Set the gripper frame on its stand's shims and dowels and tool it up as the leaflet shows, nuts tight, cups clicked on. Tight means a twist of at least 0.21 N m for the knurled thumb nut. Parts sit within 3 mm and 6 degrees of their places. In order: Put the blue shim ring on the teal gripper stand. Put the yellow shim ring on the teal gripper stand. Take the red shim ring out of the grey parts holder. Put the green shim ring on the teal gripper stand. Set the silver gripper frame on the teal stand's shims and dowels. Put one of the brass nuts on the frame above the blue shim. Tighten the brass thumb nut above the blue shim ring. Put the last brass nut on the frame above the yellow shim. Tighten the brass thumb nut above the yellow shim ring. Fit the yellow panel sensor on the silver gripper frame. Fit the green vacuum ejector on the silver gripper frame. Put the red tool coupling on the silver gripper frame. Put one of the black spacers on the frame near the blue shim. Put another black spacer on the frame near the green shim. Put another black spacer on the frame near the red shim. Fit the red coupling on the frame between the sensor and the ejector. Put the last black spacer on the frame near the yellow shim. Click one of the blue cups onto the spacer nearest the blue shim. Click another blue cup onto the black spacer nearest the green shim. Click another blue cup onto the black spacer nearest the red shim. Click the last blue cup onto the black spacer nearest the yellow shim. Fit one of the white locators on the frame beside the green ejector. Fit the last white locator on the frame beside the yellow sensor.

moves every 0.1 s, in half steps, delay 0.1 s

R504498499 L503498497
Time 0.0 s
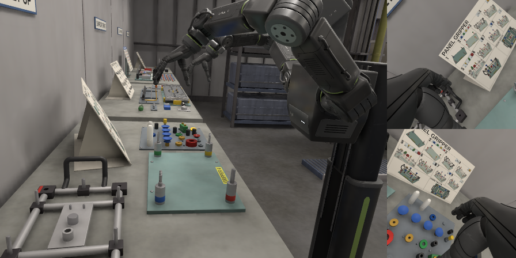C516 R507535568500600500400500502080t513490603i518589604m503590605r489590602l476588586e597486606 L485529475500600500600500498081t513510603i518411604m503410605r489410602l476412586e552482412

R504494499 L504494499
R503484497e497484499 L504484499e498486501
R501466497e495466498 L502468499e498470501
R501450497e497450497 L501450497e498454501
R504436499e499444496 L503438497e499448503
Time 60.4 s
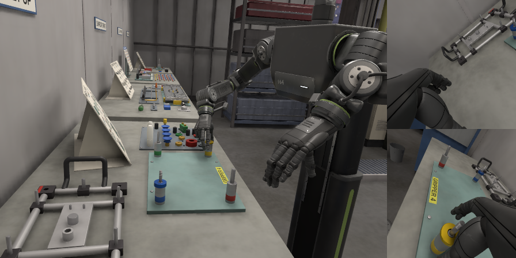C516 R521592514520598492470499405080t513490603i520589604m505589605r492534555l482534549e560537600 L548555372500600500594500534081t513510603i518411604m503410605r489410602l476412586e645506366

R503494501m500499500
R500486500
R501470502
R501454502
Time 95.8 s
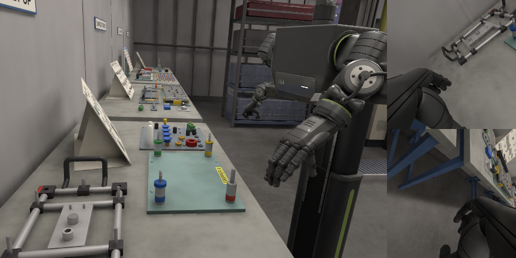C516 R591595644537591520423518561026t513513591i513566591m505537563r492534555l482532550e636541562 L549555372500600500594500534081t513510603i518411604m503410605r489410602l476412586e645507366

R493496522494542506500e462534513
R494496519494538506500
R493496517496530506500
R496498512498522505500
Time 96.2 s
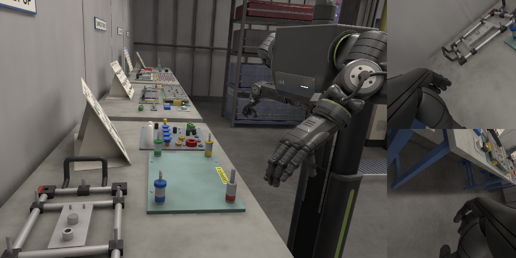C516 R590595647535593506441517579026t513513591i513566591m505537563r492534555l482532550e628548564 L549555372500600500594500534081t513510603i518411604m503410605r489410602l476412586e645506366

hold
R499500503500506500500
hold
hold
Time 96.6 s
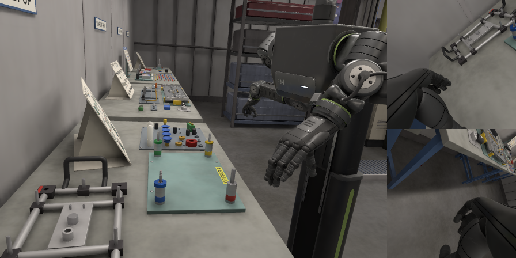C516 R590595648535594504445517582026t513513591i513566591m505537562r492534555l482532550e627549565 L549555372500600500594500534081t513510603i518411604m503410605r489410602l476412586e645506366

hold
B500499500
B498496501
B496492501
B494487502
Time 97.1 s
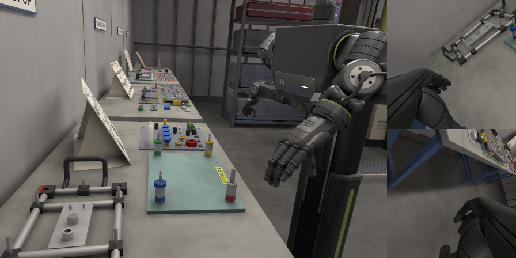C516 R590594649535594504445517582026t513513591i513566591m505537562r492534555l482532550e627549566 L549555372500600500594500534081t513510603i518411604m503410605r489410602l476412586e645506367

B492483502
B490479503
B488474504
B486470505
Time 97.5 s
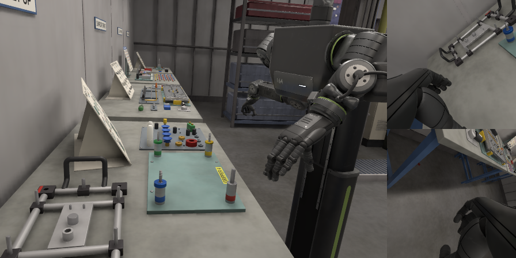C516 R590595656535594504444517581026t513513591i513566591m505537562r492534555l482532550e627549573 L550555380500600500594500534081t513510603i518411604m503410605r489410602l476412586e646506375

B484466505
B482463506
B481459507
B479455507
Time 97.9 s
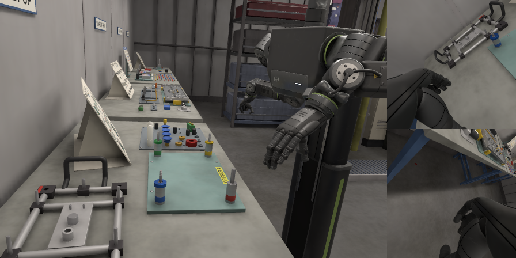C516 R589594671535594505443517581026t513513591i513566591m505537562r492534555l482532550e627549589 L554555394500600500593500536081t513510603i518411604m503410605r489410602l476412586e650506391

B478451507
B476449508
B475446508
B473443509
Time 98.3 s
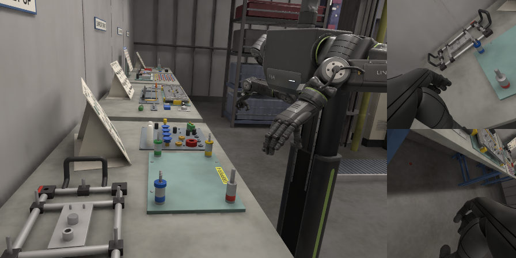C516 R586595696535594506441517579026t513513591i513566591m505537563r492534555l482532550e627549618 L558555418500600500592500538081t513510603i518411604m503410605r489410602l476412586e655506420

B472440509
B472438509
B471436510
B470434510
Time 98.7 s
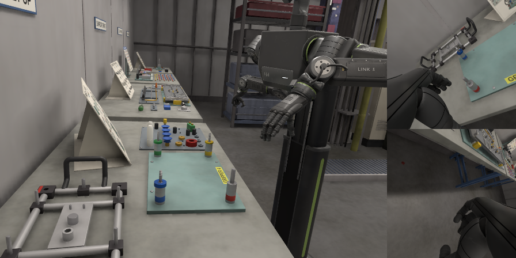C516 R583595723535594507439517578026t513513591i513566591m505537563r492534555l482532550e626549647 L563555445500600500591500540081t513510603i518411604m503410605r489410602l476412586e659506450

B469433510
B468432510
B468431511
B468430511
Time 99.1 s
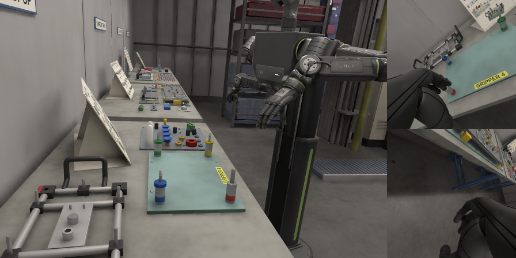C516 R579595750534594508437517576026t513513591i513566591m505537562r492534555l482532550e625549671 L566555471500600500590500543081t513510603i518411604m503410605r489410602l476412586e662506475

R498500501 B468430511
B467430511
B468430511
B468431510
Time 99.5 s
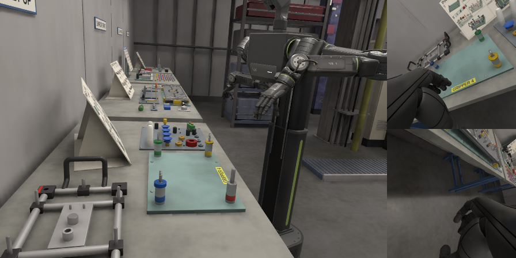C516 R574595781534594509435517574026t513513591i513566591m505537563r492534555l482532550e622549704 L570555502500600500589500546081t513510603i518411604m503410605r489410602l476412586e666506509

B468432510
B469432510
B470433510
B470436510
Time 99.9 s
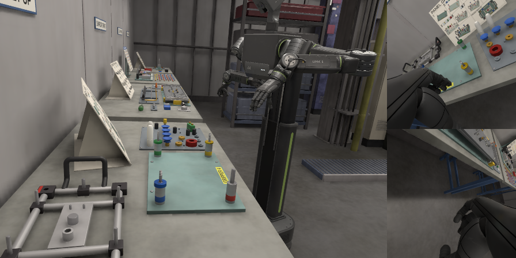C516 R567594816534594510432517571026t513513591i513566591m505537562r492534555l482532550e617549744 L572555537500600500587500549081t513510603i518411604m503410605r489410602l476412586e668506551

B471438510
B472440510
B473442509
B474444508
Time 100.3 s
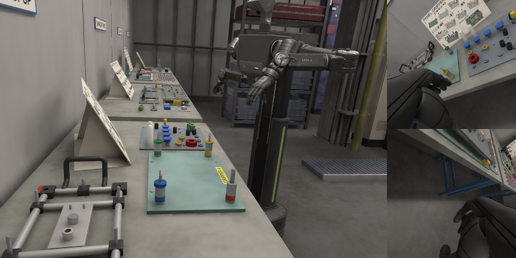C516 R561595840534594511430517570026t513513591i513566591m505537562r492534555l482532550e613549766 L574555561500600500586500551081t513510603i518411604m503410605r489410602l476412586e669506574

B476447508
B477451508
B479454507
B480457506
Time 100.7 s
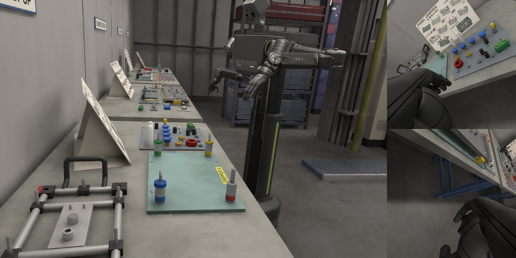C516 R555595864533594511429517568026t513513591i513566591m505537563r492534555l482532550e609549790 L574555586500600500585500553081t513510603i518411604m503410605r489410602l476412586e669506600

B482461506
B483465506
B485469505
B487473504
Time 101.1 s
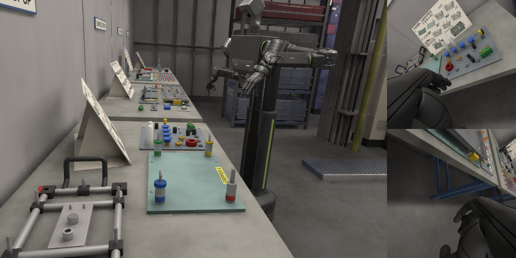C516 R549595883533594512427517567026t513513591i513566591m505537563r492534555l482532550e604549812 L574555605500600500584500555081t513510603i518411604m503410605r489410602l476412586e669506624

B490477503
B492481503
B493485502
B495490501
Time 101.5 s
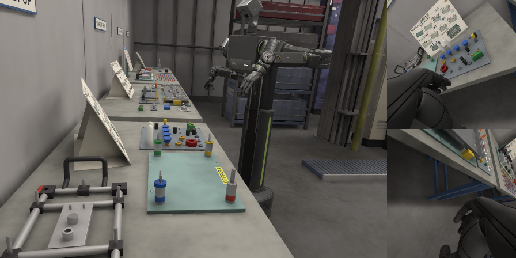C516 R547595892533594512427517566026t513513591i513566591m505537562r492534555l482532550e603549820 L574555614500600500583500556081t513510603i518411604m503410605r489410602l476412586e668506631

B497495501
hold
hold
hold
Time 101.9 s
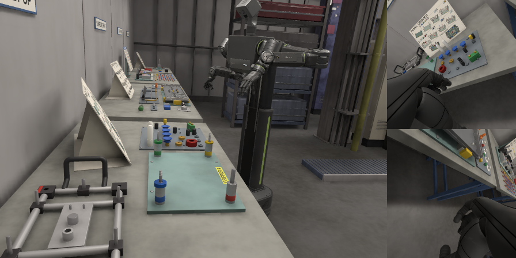C516 R546595895533594512427517566026t513513591i513566591m505537563r492534555l482532550e602549823 L574555617500600500583500556081t513510603i518411604m503410605r489410602l476412586e668506635

hold
hold
hold
R500504500 L500502500
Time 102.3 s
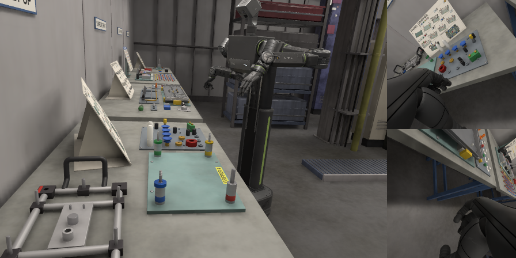C516 R546595894533594513427517566026t513513591i513566591m505537562r492534555l482532550e602549823 L574555617500600500583500556081t513510603i518411604m503410605r489410602l476412586e668506635

R500508500e500508500 L500508500e500508500
R500516500e500516500 L500516500e500518500
R498524501e500526500 L498524501e500528500
R498532501e500534500 L498532501e500534500
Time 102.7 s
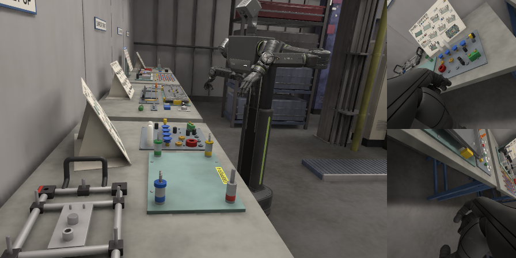C516 R546596894533594513427517566026t513513591i513566591m505537563r492534555l482532550e602550823 L574557617500600500583500556081t513510603i518411604m503410605r489410602l476412586e668508635

R498540501e500542500 L498540501e500540500
R500548500e500548500 L498548501e500546500
R500554500e500552500 L500554500e500550500
R500562500e499554498 L500562500e500552500
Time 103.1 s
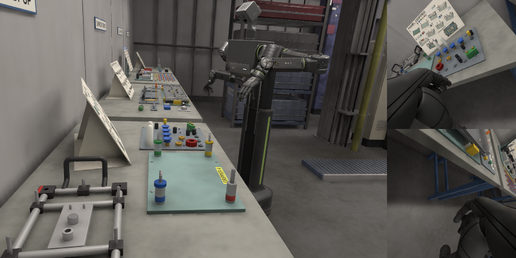C516 R546603894533594513427517566026t513513591i513566591m505537563r492534555l482532550e602557823 L574563617500600500583500556081t513510603i518411604m503410605r489410602l476412586e668514635

R500562500e497554499 L500562500e499552498
R500556500e499552498 L498556501e499550498
R498550501e500550500 L498550501e500550500
R498550501e500550500 L498548501e500550500
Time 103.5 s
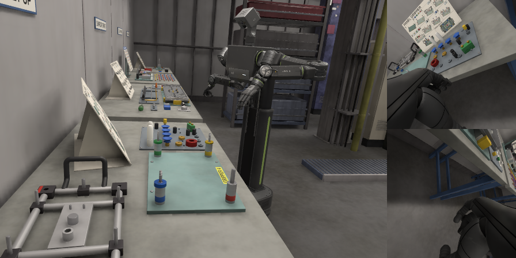C516 R546613894533594513427517566026t513513591i513566591m505537562r492534555l482532550e602566823 L574574617500600500583500556081t513510603i518411604m503410605r489410602l476412586e668523635

R498550501e500550500 L500550500e500550500
R500552500e500552500 L500552500e500550500
R500552500e500552500 L500552500e500552500
R500550500e500552500 L497550499e500552500
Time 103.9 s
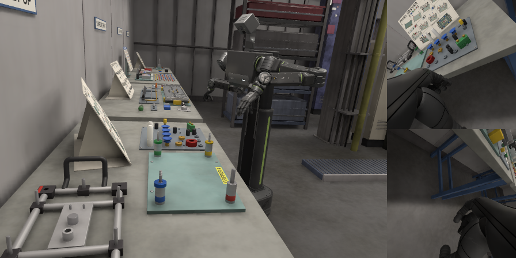C516 R546623894533594513427517566026t513513591i513566591m505537562r492534555l482532550e602578823 L574584617500600500583500556081t513510603i518411604m503410605r489410602l476412586e668534635

R500552500e500552500 L497550499e500552500
R499550498e500552500 L498550501e500552500
R499550498e500552500 L500550500e500552500
R498552501e500552500 L500552500e500552500
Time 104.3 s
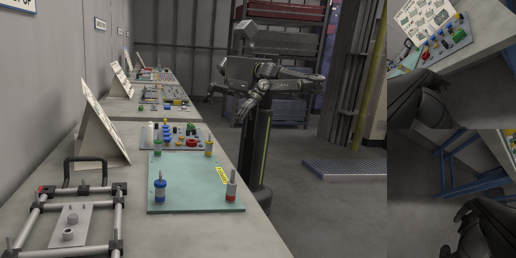C516 R546632894533594513427517566026t513513591i513566591m505537563r492534555l482532550e602587823 L574593617500600500583500556081t513510603i518411604m503410605r489410602l476412586e668543635

R498552501e500552500 L500552500e500552500
R498552501e501552502 L500552500e500552500
R500554500e500552500 L498552501e500554500
R500552500e500552500 L498552501e500552500
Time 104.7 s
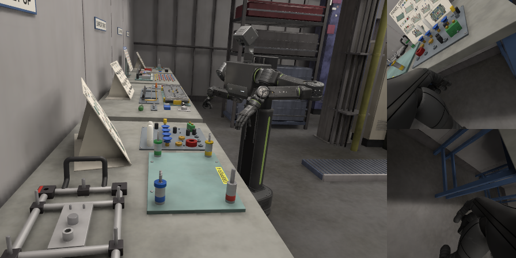C516 R546640894533594513427517566026t513513591i513566591m505537562r492534555l482532550e602594823 L574601617500600500583500556081t513510603i518411604m503410605r489410602l476412586e668550635

R500552500e500552500 L498550501e500552500
R500552500e500552500 L500554500e500552500
R500552500e500552500 L500552500e500552500
R500552500e500552500 L500550500e500552500
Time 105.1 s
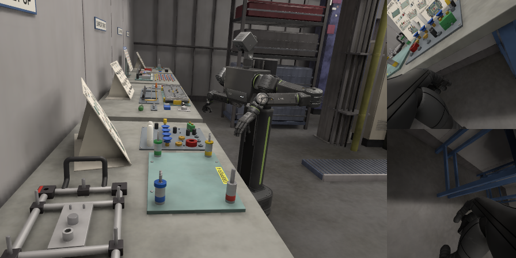C516 R546649894533594513427517566026t513513591i513566591m505537563r492534555l482532550e602603823 L574610617500600500583500556081t513510603i518411604m503410605r489410602l476412586e668559635

R498552501e500552500 L500552500e500552500
R498552501e500552500 L500552500e500552500
R500552500e500552500 L498554501e500552500
R500550500e500552500 L498550501e500552500
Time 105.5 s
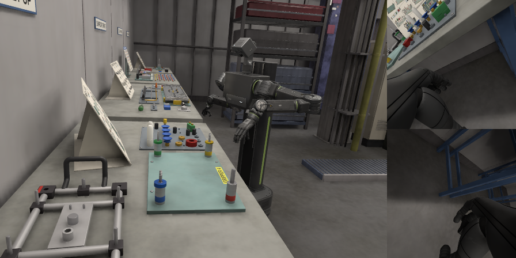C516 R546659894533594513427517566026t513513591i513566591m505537563r492534555l482532550e602614823 L574620617500600500583500556081t513510603i518411604m503410605r489410602l476412586e668570635

R500552500e500552500 L498550501e500552500
R498552501e500552500 L500550500e500552500
R500552500e500552500 L500552500e500552500
R500550500e500552500 L500550500e500552500
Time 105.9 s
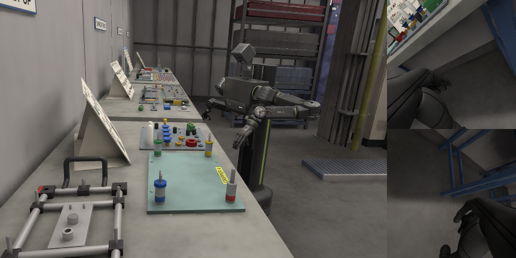C516 R546668894533594513427517566026t513513591i513566591m505537562r492534555l482532550e602623823 L574629617500600500583500556081t513510603i518411604m503410605r489410602l476412586e668580635

R500552500e500552500 L500552500e500552500
R500552500e500552500 L500552500e500552500
R500552500e500552500 L498552501e500552500
R500552500e500552500 L498552501e500552500
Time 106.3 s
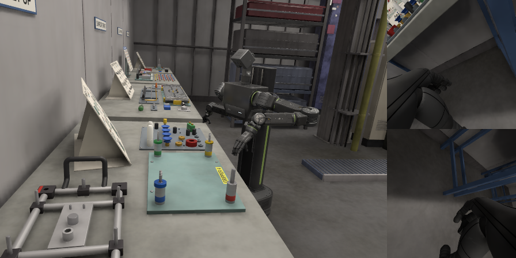C516 R546676894533594513427517566026t513513591i513566591m505537562r492534555l482532550e602630823 L574637617500600500583500556081t513510603i518411604m503410605r489410602l476412586e668586635

R498552501e500550500 L498550501e500552500
R498550501e500550500 L500550500e500550500
R498548501e500550500 L500548500e500550500
R500546500e503550501 L500546500e500552500
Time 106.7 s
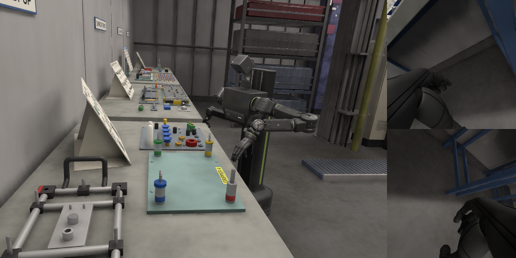C516 R546686894533594513427517566026t513513591i513566591m505537563r492534555l482532550e602641823 L574647617500600500583500556081t513510603i518411604m503410605r489410602l476412586e668597635

R500540500e503548503 L500540500e501554502
R500534500e503540503 L500532500e501546502
R500524500e501528502 L500524500e500532500
R500516500e500516500 L498516501e500516500
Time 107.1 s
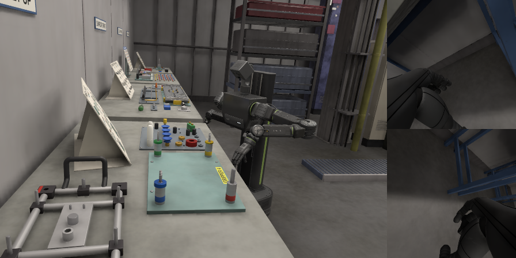C516 R546693894533594513427517566026t513513591i513566591m505537563r492534555l482532550e602648823 L574654617500600500583500556081t513510603i518411604m503410605r489410602l476412586e668606635

hold
hold
L500502500
hold
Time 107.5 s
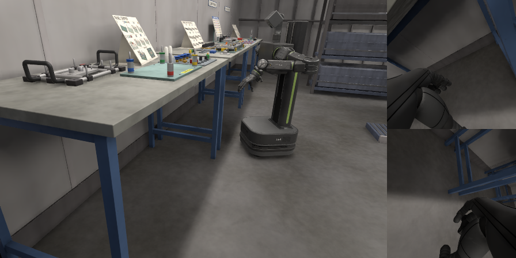C524 R690644926535594497462517591026t513513591i513566591m505537562r492534555l482532550e710599838 L596605664500600500599500515081t513510603i518411604m503410605r489410602l476412586e689556639

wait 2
R499504501 L500502500
R499508501e500510500 L500508500e500508500
R499516501e500518500 L500516500e500516500
R500526500e500526500 L499526501e500528500
R500534500e500534500 L499534501e500536500
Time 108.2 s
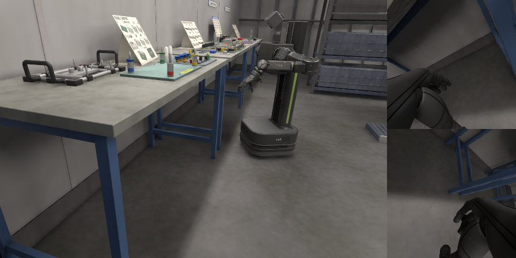C524 R690645927535594497462517591026t513513591i513566591m505537562r492534555l482532550e710600838 L596606664500600500599500515081t513510603i518411604m503410605r489410602l476412586e689557639

R500544500e500542500 L500542500e500544500
R500552500e500550500 L500550500e500548500
R500558500e499554499 L500558500e500550500
R500564500e496556499 L499564501e499550499
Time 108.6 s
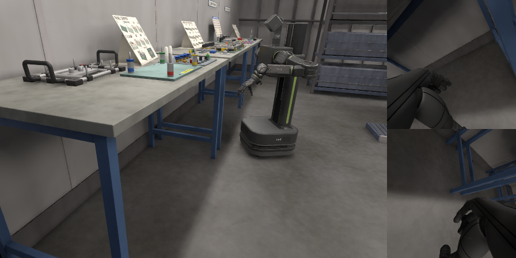C524 R690652927535594497462517591026t513513591i513566591m505537563r492534555l482532550e710607838 L596613664500600500599500515081t513510603i518411604m503410605r489410602l476412586e689564639

R500558500e499554499 L500560500e499550499
R500556500e500554500 L500556500e500552500
R500556500e500554500 L500554500e500554500
R500552500e500552500 L499552501e500554500
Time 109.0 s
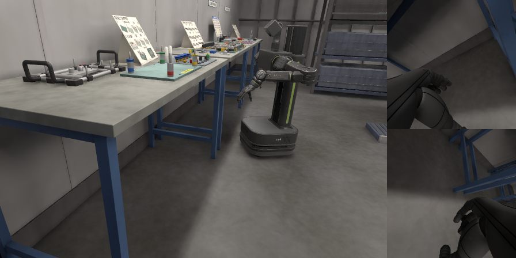C524 R690663927535594497462517591026t513513591i513566591m505537563r492534555l482532550e710616838 L596624664500600500599500515081t513510603i518411604m503410605r489410602l476412586e689573639

R500552500e500552500 L499550501e500552500
R500552500e500552500 L500552500e500552500
R500552500e500552500 L500552500e500552500
R500552500e500552500 L500552500e500552500
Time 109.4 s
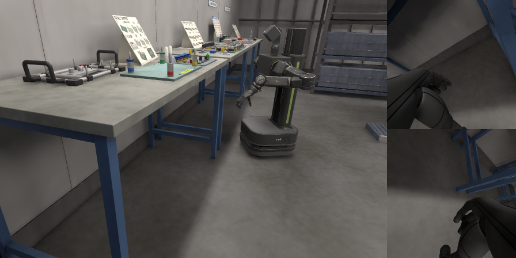C524 R690673927535594497462517591026t513513591i513566591m505537563r492534555l482532550e710628838 L596634664500600500599500515081t513510603i518411604m503410605r489410602l476412586e689584639

R499550501e500552500 L499550499e500552500
R500554500e500552500 L500552500e500552500
R500552500e500552500 L500552500e500552500
R500552500e500552500 L499550501e500552500
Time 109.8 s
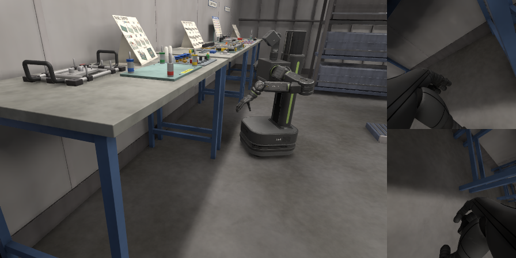C524 R690681927535594497462517591026t513513591i513566591m505537562r492534555l482532550e710635838 L596642664500600500599500515081t513510603i518411604m503410605r489410602l476412586e689591639

R500548500e500552500 L499548501e500552500
R499552501e500552500 L500552500e500552500
R500552500e500552500 L500552500e500552500
R500554500e500552500 L500554500e500552500
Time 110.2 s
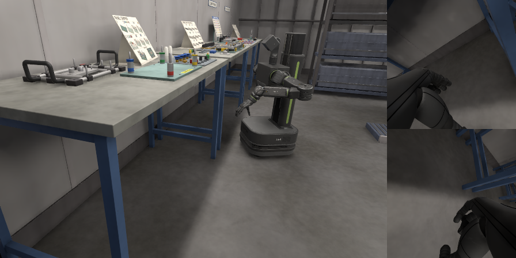C524 R690691927535594497462517591026t513513591i513566591m505537563r492534555l482532550e710646838 L596652664500600500599500515081t513510603i518411604m503410605r489410602l476412586e689602639

R500550500e500552500 L500550500e500552500
R500552500e500552500 L500552500e500552500
R500554500e500552500 L500552500e500552500
R500552500e500552500 L500550500e500552500
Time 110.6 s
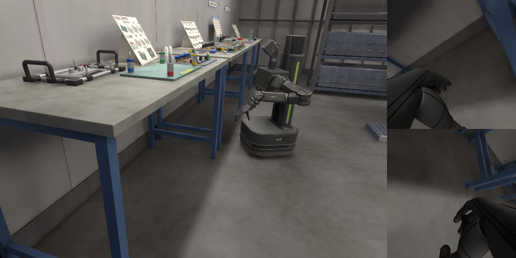C524 R690700927535594497462517591026t513513591i513566591m505537563r492534555l482532550e710655838 L596661664500600500599500515081t513510603i518411604m503410605r489410602l476412586e689612639

R500550500e500552500 L499550501e500552500
R500552500e500552500 L499552501e500552500
R500552500e500552500 L500552500e500552500
R500552500e500552500 L500552500e500552500
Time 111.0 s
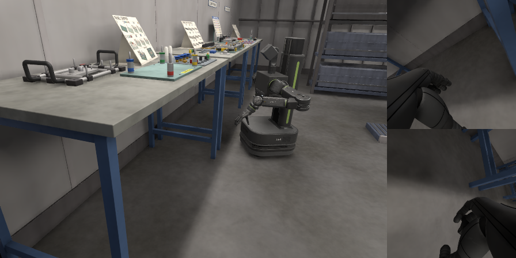C524 R690710927535594497462517591026t513513591i513566591m505537563r492534555l482532550e710664838 L596670664500600500599500515081t513510603i518411604m503410605r489410602l476412586e689621639

R499550501e500552500 L500550500e500552500
R499550501e500552500 L500552500e500552500
R500552500e500552500 L500552500e500552500
R500552500e500552500 L500552500e500552500
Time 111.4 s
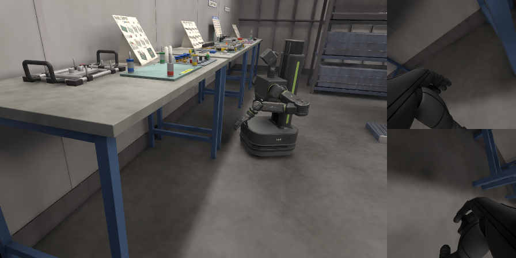C524 R690718927535594497462517591026t513513591i513566591m505537563r492534555l482532550e710673838 L596679664500600500599500515081t513510603i518411604m503410605r489410602l476412586e689630639

R500550500e501550499 L500548500e500554500
R500544500e503548500 L500542500e500552500
R500534500e504542501 L500534500e500548500
R500524500e503530500 L500526500e500534500
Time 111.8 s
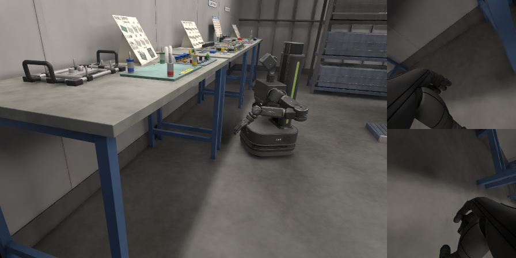C524 R690727927535594497462517591026t513513591i513566591m505537562r492534555l482532550e710682838 L596687664500600500599500515081t513510603i518411604m503410605r489410602l476412586e689639639

R500514500e501518501 L500516500e500520500
hold
hold
hold
